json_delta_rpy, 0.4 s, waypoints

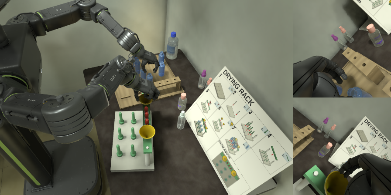R 522 -167 188, 0 -2 -100, 100 -9 0, 51, tips 13 7 105, 20 71 105, 5 71 105, -8 35 50, -18 34 45. L 597 56 124, 0 0 -100, -100 8 0, 32, tips 12 -17 105, 20 -61 106, 5 -62 106, -9 -34 55, -18 -33 50. Base. Camera 383 -762 875, 15 65 -75, 97 -24 -1

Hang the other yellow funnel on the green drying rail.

{"right": {"position": {"x": 0.1, "y": -0.1, "z": -0.7}, "grip": 0.46, "thumb": {"thumb_x": 0.7, "thumb_y": 5.8, "thumb_z": -0.1}, "index": {"index_x": 0.1, "index_y": -2.9, "index_z": -0.1}, "middle": {"middle_x": 0.0, "middle_y": -2.9, "middle_z": -0.3}, "ring": {"ring_x": -0.1, "ring_y": -0.8, "ring_z": 0.7}, "little": {"little_x": 0.2, "little_y": 0.0, "little_z": -0.1}}, "left": {"position": {"x": -0.1, "y": 2.7, "z": -30.6}, "grip": 0.34, "thumb": {"thumb_x": 0.6, "thumb_y": -1.9, "thumb_z": -0.5}, "index": {"index_x": -0.1, "index_y": 2.0, "index_z": -0.5}, "middle": {"middle_x": 0.0, "middle_y": 2.3, "middle_z": -0.4}, "ring": {"ring_x": 0.5, "ring_y": 0.0, "ring_z": 0.3}, "little": {"little_x": 0.0, "little_y": 0.5, "little_z": 0.3}}, "base": {"forward": 0.0, "left": -0.1, "turn_left": 0.0}}
